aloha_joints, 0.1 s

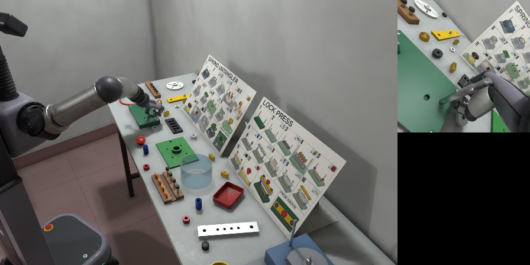R joints 138 47 26 110 71 49 -84, 536 -243 40, 3 8 -100, 86 -50 -1, 0, tips 15 30 90, 16 45 92, 6 38 54, -8 36 48. Torso joints 631. Base. Camera -434 -1221 887, 66 49 -57, 59 -81 -2
[2.414, 0.826, 0.453, 1.920, 1.231, 0.860, -1.460, 0.00, 0.015, 0.030, 0.090, 0.016, 0.045, 0.092, 0.006, 0.038, 0.054, -0.008, 0.036, 0.048, 0.631, 0.000, 0.000, 0.000]

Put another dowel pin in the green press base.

[2.413, 0.826, 0.453, 1.920, 1.230, 0.859, -1.459, 0.00, 0.016, 0.034, 0.089, 0.017, 0.041, 0.090, 0.006, 0.038, 0.054, -0.008, 0.036, 0.048, 0.631, 0.000, 0.000, 0.000]
